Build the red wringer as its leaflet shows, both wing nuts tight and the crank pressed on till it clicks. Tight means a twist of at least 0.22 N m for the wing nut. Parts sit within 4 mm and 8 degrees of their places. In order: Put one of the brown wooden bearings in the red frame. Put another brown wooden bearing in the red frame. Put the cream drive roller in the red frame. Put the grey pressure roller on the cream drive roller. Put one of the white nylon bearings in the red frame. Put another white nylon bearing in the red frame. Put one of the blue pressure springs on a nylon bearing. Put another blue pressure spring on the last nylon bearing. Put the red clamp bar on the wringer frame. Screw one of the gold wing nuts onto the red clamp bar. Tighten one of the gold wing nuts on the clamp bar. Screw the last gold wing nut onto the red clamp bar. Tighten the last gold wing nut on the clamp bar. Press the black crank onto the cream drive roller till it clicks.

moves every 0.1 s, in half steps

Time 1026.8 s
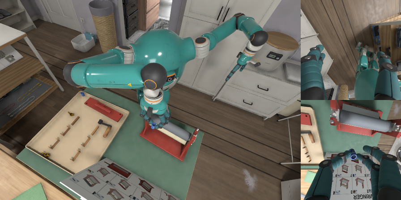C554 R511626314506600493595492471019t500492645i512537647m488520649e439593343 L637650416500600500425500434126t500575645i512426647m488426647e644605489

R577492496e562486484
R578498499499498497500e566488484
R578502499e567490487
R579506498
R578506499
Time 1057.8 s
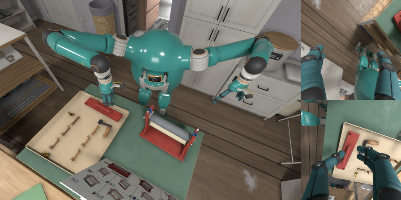C554 R454653359500600499490500401029t500476646i512523647m488523647e394596400 L611650364500600500403500476126t500575645i512426647m488426647e651605425

R446546524502532501500
R448550523502532501500
R449556521500530500500
R452560521500526500500
R458560520500522500500
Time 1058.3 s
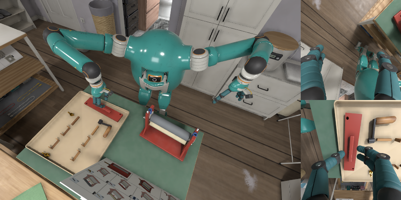C554 R440668365500600500463500407029t500476646i512523647m488523647e386602414 L611650364500600500403500476126t500575645i512426647m488426647e651605425

R464554517500520500500
R472544513499516502500
R480530508499510502500e497500515
R489516505500506500500
hold
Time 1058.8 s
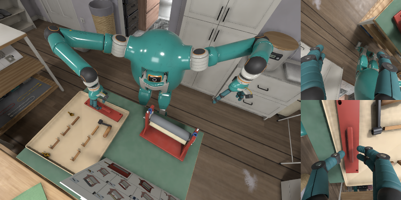C554 R434677367500600500453500412029t500476646i512523647m488523647e383604420 L611650364500600500403500476126t500575645i512426647m488426647e651605425

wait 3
R500502500
R500508500
R500512500
R500512500
R500510500
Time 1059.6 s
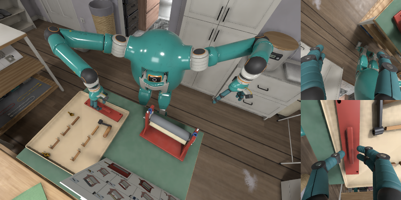C554 R434679367500600500453500412029t500476646i512523647m488523647e383605419 L611650364500600500403500476126t500575645i512426647m488426647e651605425

R500510500
R500512500
R500512500
R500510500
R500510500
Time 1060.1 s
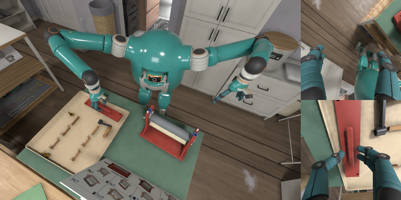C554 R434682367500600500453500412029t500476646i512523647m488523647e383606418 L611650364500600500403500476126t500575645i512426647m488426647e651605425

R502512501
R502512501
R500510500
R498510499
R500512500
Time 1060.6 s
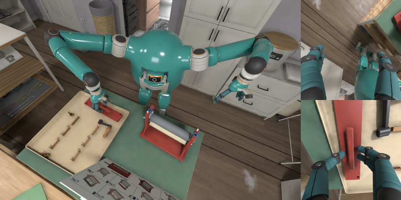C554 R435685367500600500453500412029t500476646i512523647m488523647e383607418 L611650364500600500403500476126t500575645i512426647m488426647e651605425

R500512500
R500508500
hold
Rm500500499
hold
Rt500501500i500498500m500498500
Rt500510500i500490500m500490500
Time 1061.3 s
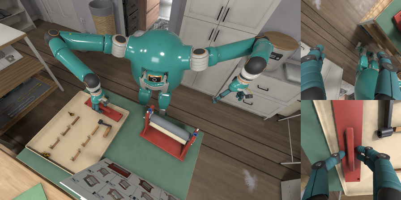C554 R435687367500600500453500412027t500477646i512522647m488521647e383608417 L611650364500600500403500476126t500575645i512426647m488426647e651605425

Rt500504499i500496499m500498500
Rt500513496i500490497m500491497
Rt500520491i500483494m500484494
Rt500524488i500480492m500481492
Rt500522489m500483493
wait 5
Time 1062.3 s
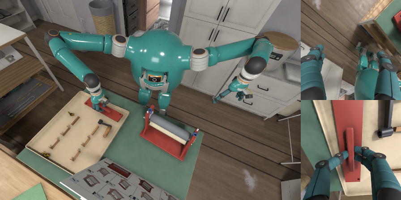C554 R435687367500600500453500412010t500486644i512513646m488514645e383608417 L611650364500600500403500476126t500575645i512426647m488426647e651605425

R501486498
R501470498
R504452498
R504436501
R507430500
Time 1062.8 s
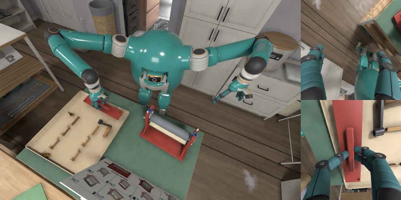C554 R435678367500600500453500412010t500487644i512514646m488514645e383605419 L611650364500600500403500476126t500575645i512426647m488426647e651605425

R508434498
R511438498
R515438496
R519440493
R524440492500502500500e513478480
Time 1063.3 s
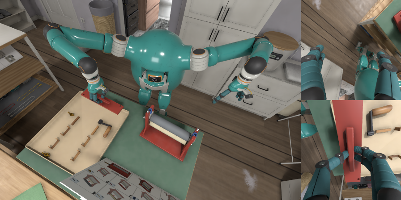C554 R439661366500600500453500412010t500487644i512514646m488514645e385601418 L611650364500600500403500476126t500575645i512426647m488426647e651605425

R528442490e516476477
R529444488e518476473
R529444488500502500500
R529442488
R531442490500502500500
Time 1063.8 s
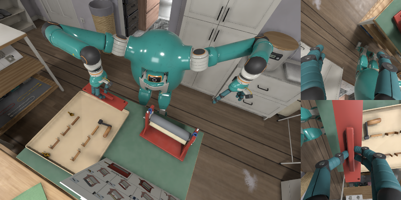C554 R446646363500600499451500413010t500487644i512514646m488514645e389595411 L611650364500600500403500476126t500575645i512426647m488426647e651605425

R530444491
R530444491500502500500
R531444490
R528448490500502500500
R526452491
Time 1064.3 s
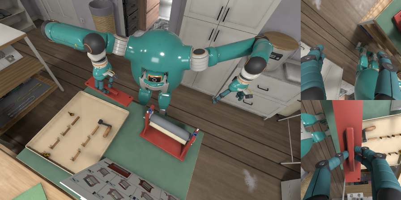C554 R455631361500600500450500414010t500487644i512514646m488514645e396589404 L611650364500600500403500476126t500575645i512426647m488426647e651605425

R519462493
R512474496
R507486497
hold
hold
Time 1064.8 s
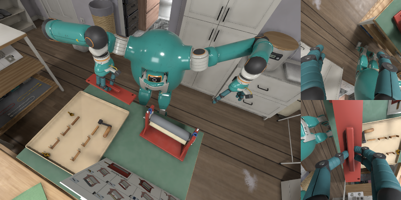C554 R458626360500600500450500414010t500487644i512514646m488514645e399586401 L611650364500600500403500476126t500575645i512426647m488426647e651605425

hold
hold
R514496493e511490491
R532498485e524484478
R550498476
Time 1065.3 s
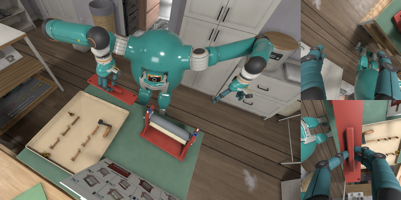C554 R461626358500600499450500414010t500487644i512514646m488514645e401585399 L611649364500600500403500476126t500575645i512426647m488426647e651605425

R562500469
R568496466
R568496466
R568498466
R567498468
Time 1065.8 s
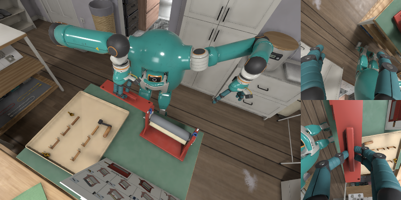C554 R479626349500600500450500414010t500487644i512514646m488514645e416582385 L611650364500600500403500476126t500575645i512426647m488426647e651605425

R567498468
R567498468e562488469
R567498468
R569496469
R569498469
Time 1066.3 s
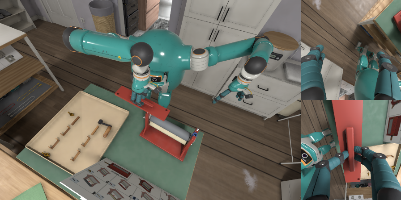C554 R498626340500600500450500414010t500487644i512514646m488514645e434581376 L611650364500600500403500476126t500575645i512426647m488426647e651605425

R567498468
R567498468
R568496466
R568496466
R567498468e580506491
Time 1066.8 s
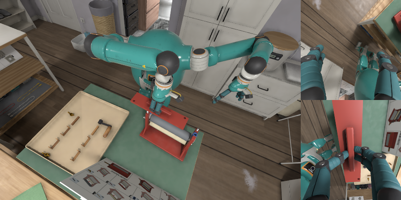C554 R517626331500600500449500414010t500487644i512514646m488514645e455583369 L611650364500600500403500476126t500575645i512426647m488426647e651605425

R561498471e580504496
R554496474i500481491e572508500
R542496480e558510500
R528498487e539506502
R513496495
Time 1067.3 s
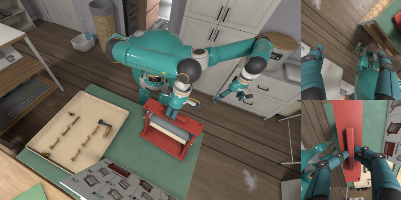C554 R530627325500600500450500414010t500487644i512514646m488514645e472585369 L611650364500600500403500476126t500575645i512426647m488426647e651605425

R504498498
hold
hold
hold
R499498502499502502500
R502502501
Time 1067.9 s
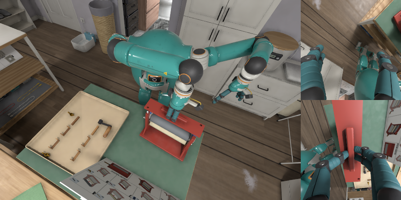C554 R531627324499600499449499414010t500487644i512514646m488514645e473585369 L611650364500600500403500476126t500575645i512426647m488426647e651605425

R502506501
R502508501497500501500
R499508502497502501500
R501508503499502502500
R502508501499502502500
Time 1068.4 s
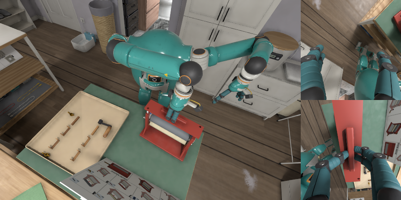C554 R531630325498600498448497415010t500487644i512514646m488514645e472586369 L611650364500600500403500476126t500575645i512426647m488426647e651605425

R502504501
hold
hold
hold
hold
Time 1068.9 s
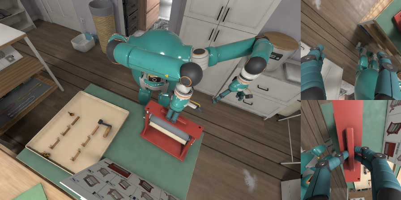C554 R531631325498600497448497415010t500487644i512514646m488514645e472586369 L611650364500600500403500476126t500575645i512426647m488426647e651605425

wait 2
R500498500
R500498500500498500500
R499500502
R499502502
R500502500
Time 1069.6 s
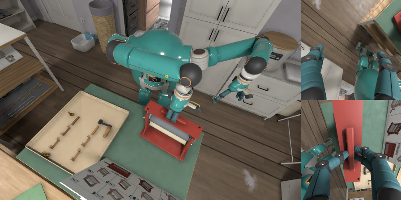C554 R531632325498600498448497414010t500487644i512514646m488514645e472586368 L611650364500600500403500476126t500575645i512426647m488426647e651605425

R500502500
R500502500
R499502502
R499502502
R500502500
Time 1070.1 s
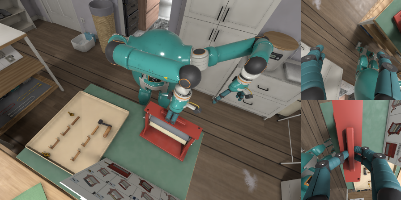C554 R531633325498600498448497414010t500487644i512514646m488514645e471587368 L611650364500600500403500476126t500575645i512426647m488426647e651605425

R500502500
R500502500
R499502502
R499504502
R500504500
